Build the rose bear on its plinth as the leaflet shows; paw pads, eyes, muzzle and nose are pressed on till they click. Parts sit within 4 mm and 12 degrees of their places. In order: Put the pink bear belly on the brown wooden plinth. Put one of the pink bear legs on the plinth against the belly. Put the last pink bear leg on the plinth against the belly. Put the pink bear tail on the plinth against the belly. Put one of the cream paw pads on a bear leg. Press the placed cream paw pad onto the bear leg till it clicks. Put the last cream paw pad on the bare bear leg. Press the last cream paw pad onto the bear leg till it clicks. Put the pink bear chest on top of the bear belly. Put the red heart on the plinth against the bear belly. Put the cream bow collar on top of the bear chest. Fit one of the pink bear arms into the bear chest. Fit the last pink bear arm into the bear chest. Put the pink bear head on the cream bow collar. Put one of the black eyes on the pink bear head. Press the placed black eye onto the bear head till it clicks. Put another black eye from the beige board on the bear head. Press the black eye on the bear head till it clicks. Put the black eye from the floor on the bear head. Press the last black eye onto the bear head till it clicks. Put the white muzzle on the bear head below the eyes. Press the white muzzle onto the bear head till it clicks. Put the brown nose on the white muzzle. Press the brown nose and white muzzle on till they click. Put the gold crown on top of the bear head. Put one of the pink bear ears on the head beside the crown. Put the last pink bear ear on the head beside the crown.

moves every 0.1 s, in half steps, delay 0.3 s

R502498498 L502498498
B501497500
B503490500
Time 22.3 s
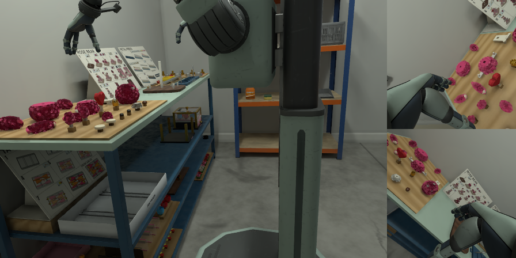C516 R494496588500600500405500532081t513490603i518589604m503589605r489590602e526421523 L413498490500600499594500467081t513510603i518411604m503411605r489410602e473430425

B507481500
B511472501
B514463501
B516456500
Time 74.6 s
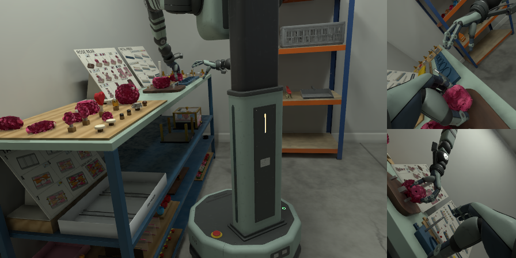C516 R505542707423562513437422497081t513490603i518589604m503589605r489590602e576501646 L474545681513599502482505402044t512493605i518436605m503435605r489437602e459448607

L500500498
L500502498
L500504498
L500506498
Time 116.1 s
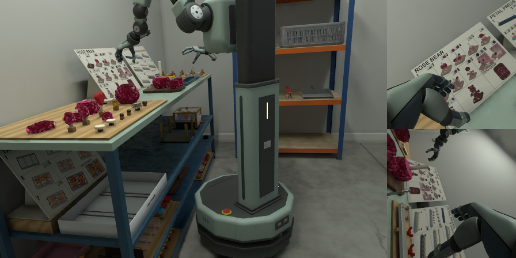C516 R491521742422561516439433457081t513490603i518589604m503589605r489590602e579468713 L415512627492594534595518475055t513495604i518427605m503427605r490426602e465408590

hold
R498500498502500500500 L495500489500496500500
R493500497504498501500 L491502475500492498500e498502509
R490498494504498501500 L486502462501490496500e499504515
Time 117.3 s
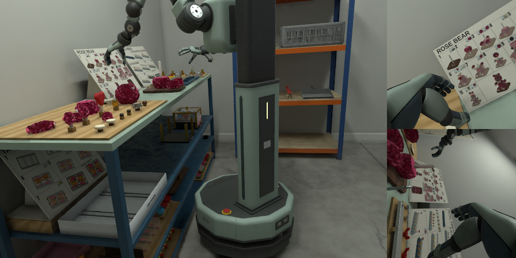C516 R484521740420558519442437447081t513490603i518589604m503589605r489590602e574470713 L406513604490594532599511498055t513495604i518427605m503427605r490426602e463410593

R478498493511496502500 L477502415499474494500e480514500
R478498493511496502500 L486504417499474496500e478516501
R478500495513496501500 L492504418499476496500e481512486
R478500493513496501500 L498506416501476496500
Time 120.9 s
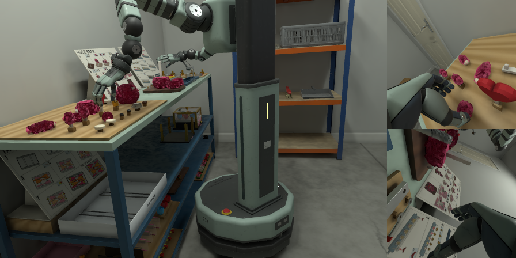C516 R448528730414542528456465417081t513490603i518589604m503589605r489590602e546496697 L419541500475595517557501582055t513495604i518427605m503427605r490426602e437444549

hold
L502504498
L501510496
L501518496
L501522496e495520495
L501524496e493524495
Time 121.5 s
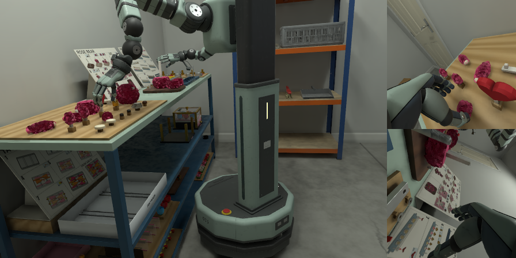C516 R448528730414542528456465417081t513490603i518589604m503589605r489590602e547496698 L419541500475595517557501582055t513495604i518427605m503427605r490426602e437445549

L503524495e493524495
L503524497
L503524497
L502520500
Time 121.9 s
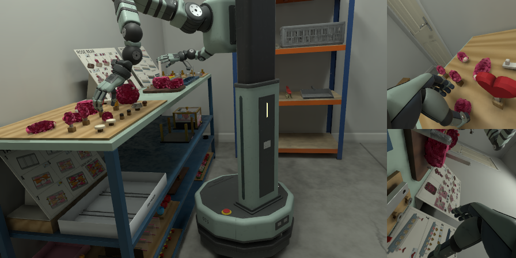C516 R448528730414542528456465417081t513490603i518589604m503589605r489590602e547496698 L419546499475595517557501582055t513495604i518427605m503427605r490426602e436449548

L502518500
L502512500
L504508499
hold
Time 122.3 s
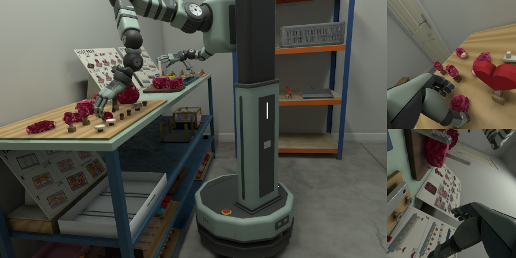C516 R448528730414542528456465417081t513490603i518589604m503589605r489590602e547496698 L419552499475595517557501582055t513495604i518427605m503427605r490426602e436453545

hold
hold
Lt500496500i500504500m500503500r500503500
Lt500495500i500505500m500505500r500505500
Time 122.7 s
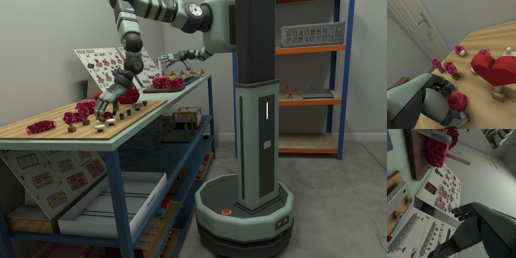C516 R448528730414542528456465417081t513490603i518589604m503589605r489590602e547496698 L419554499475595517557501582055t513495604i518427605m503427605r490426602e436454544

Lt500495500i500505500m500505500r500505500
Lt500495500i500505500m500505500r500505500
Lt500495500i500505500m500505500r500505500
Li500505500m500505500r500505500
Lt500496500i500505500m500505500r500505500
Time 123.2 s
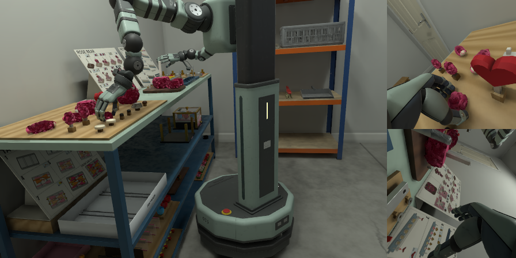C516 R448528730414542528456465417081t513490603i518589604m503589605r489590602e547496698 L419554499475595517557501582046t513490604i518432605m503432605r490431602e436454544

Lt500496500i500505500m500505500r500505500
Lt500496500i500505500m500505500r500505500
Lt500496500i500505500m500505500r500505500
Lt500499500i500501500m500501500r500506500
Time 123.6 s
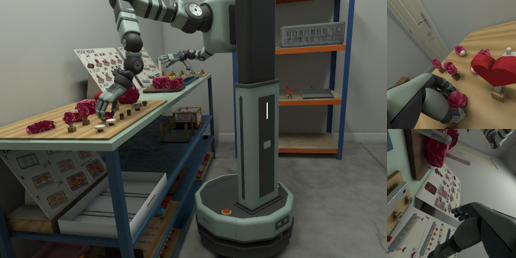C516 R448528730414542528456465417081t513490603i518589604m503589605r489590602e547496698 L419554499475595517557501582035t513486604i518438605m504438605r490437602e436454544

Lt500492499i500503499m500501499
Lt501485497i500506498m500502499
Lt501482496i500509498m500504499
Lm500505498
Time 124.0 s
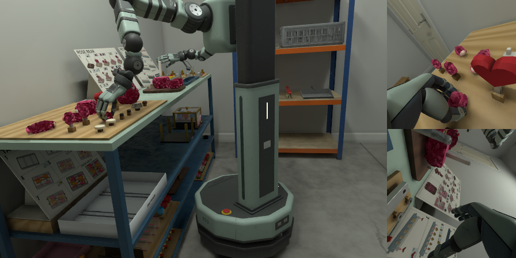C516 R448528730414542528456465417081t513490603i518589604m503589605r489590602e547496698 L419554498475595517557501582032t513485605i518441606m503440606r490443602e436454544

Lt501484496i499511497m500507498r500502500
Li499512497
hold
Lt501484496
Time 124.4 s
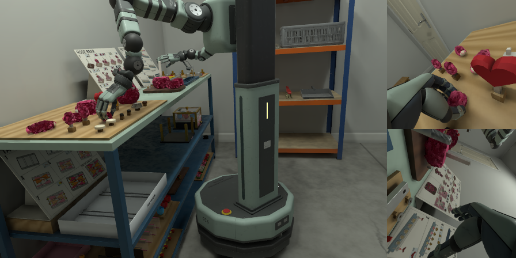C516 R448528730414542528456465417081t513490603i518589604m503589605r489590602e547496698 L419554499475595517557501582029t513482604i518440605m503440605r490445602e436454544

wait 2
L502490500
L504480499
L504468501
L504456501
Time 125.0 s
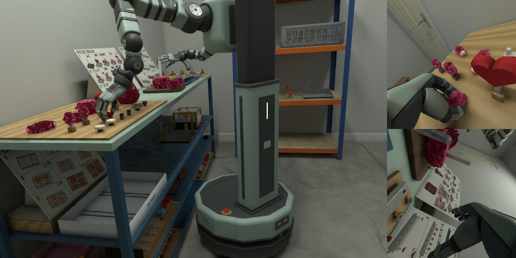C516 R448528730414542528456465417081t513490603i518589604m503589605r489590602e547496698 L419554499475595517557501582029t513482604i518441605m503440605r490447602e436454544

L504438501
L502424502
L499418506502502500500
L495422515502504500500
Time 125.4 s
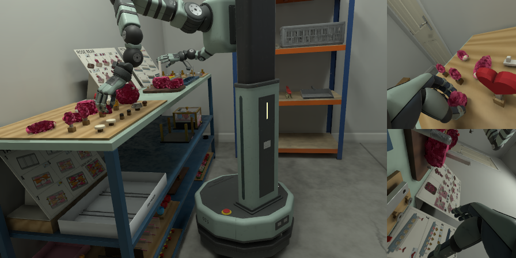C516 R448528730414542528456465417081t513490603i518589604m503589605r489590602e547496698 L419546499475595517557501582029t513482604i518441605m503441605r490447602e435451547

L490434527500508500500
L484446540500510500500e510458545
L479460556500514500500
L476472569500516500500
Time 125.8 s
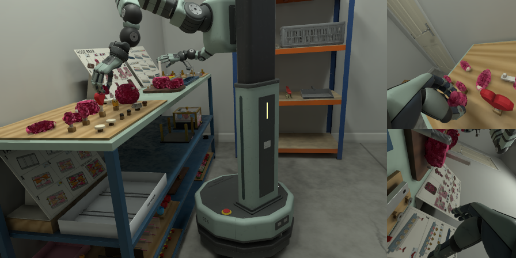C516 R448528730414542528456465417081t513490603i518589604m503589605r489590602e547496698 L418529501475595517558500581029t513482604i518441605m503441605r490447602e436442556

L472480578500518500500
L469486583500520502500
L469488585502520500500
L469488585502520500500
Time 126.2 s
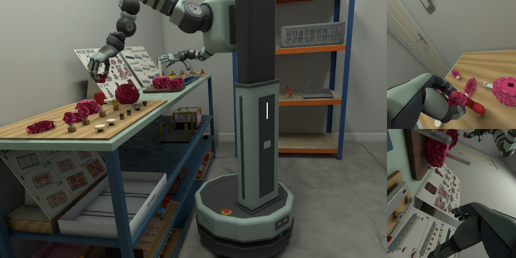C516 R448528730414542528456465417081t513490603i518589604m503589605r489590602e547496698 L413521515477595520567501574029t513482604i518441605m503441605r490447602e437433567

L467488585500522500500
L467486585500522500500
L468486587500520502500
L468488587500520502500e517500568
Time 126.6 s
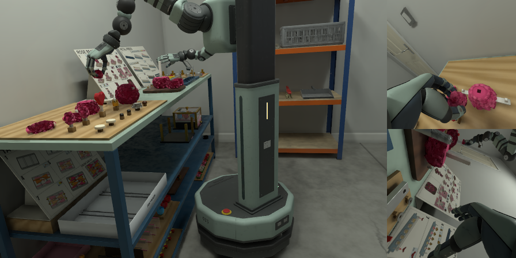C516 R448528730414542528456465417081t513490603i518589604m503589605r489590602e547496698 L405519534481595523578500563029t513482604i518441605m503441605r490447602e439429580

L472488586502522500500e518504564
L476490587502522500500e521502557
L484488585500522500500
L492486584500524500500
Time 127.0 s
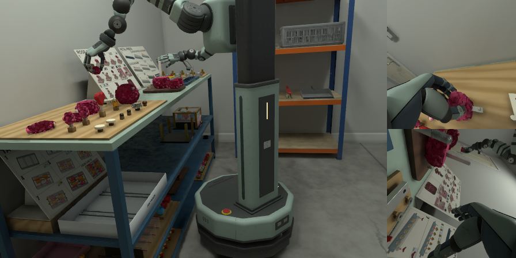C516 R448528730414542528456465417081t513490603i518589604m503589605r489590602e547496698 L397516553484595526587501550029t513482604i518441605m503441605r490447602e443428595

L500488586500526502500
L506490591500528502500
L512494592502528500500
L518496590502528500500
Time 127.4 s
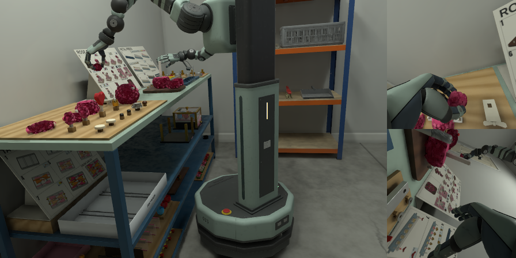C516 R448528730414542528456465417081t513490603i518589604m503589605r489590602e547495698 L394514573490595528594500533029t513482604i518441605m503441605r490447602e448427606

L522494589500530500500e532502542
L524492589500532500500e534504542
L524494589500530500500
L522494589500530500500
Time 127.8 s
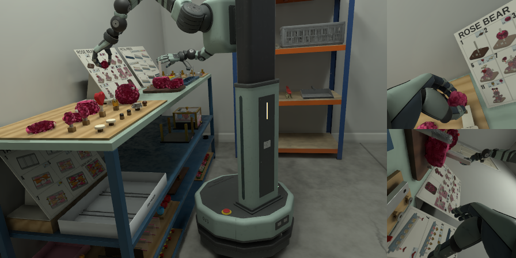C516 R448528730414542528456465417081t513490603i518589604m503589605r489590602e547495698 L396513594496595530599500512029t513482604i518441605m503441605r490447602e455426614

L522494589502530500500
L524492589502530500500
L531492587500528502500t500489498i499508498m501504499
L539492586500528502500e543510536
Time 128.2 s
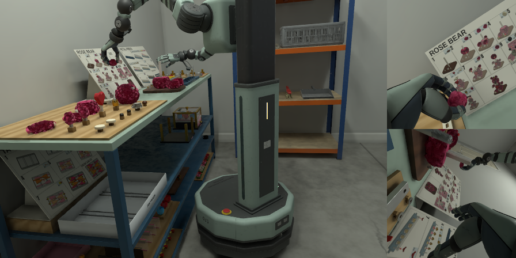C516 R448528730414542528456465417081t513490603i518589604m503589605r489590602e547495698 L401512614503595530599500488028t513482604i518441605m503441605r490447602e463426622

L543492583500526500500
L544494580500524500500e541498518
L547496576502524500500e536480498
L549494573502524500500e530470485
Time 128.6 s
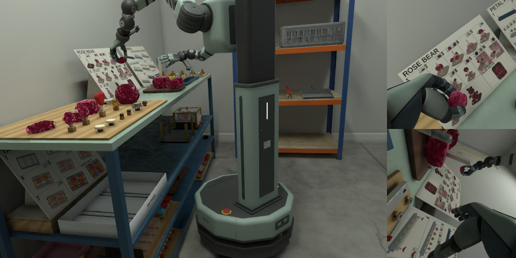C516 R448528730414542528456465417081t513490603i518589604m503589605r489590602e547495698 L408511633509595529594501467029t513483604i517441605m503441605r490447602e471427629

L553496572500524500500t500487497e526468480
L552496570500522500500e522472481
L546496562500518500500t501486497m500505499e517480484
L537496547500514500500i500509498e510486490
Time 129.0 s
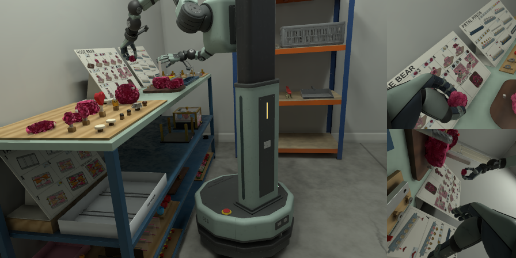C516 R448528730414542528456465417081t513490603i518589604m503589605r489590602e547495698 L418510651515595527587500450029t513483604i517441605m504441605r490447602e480423629

L528496533500510500500e505492495
L520496524502508500500e501496496
L514496515t502485497e497498495
L508498508500502500500e497496495
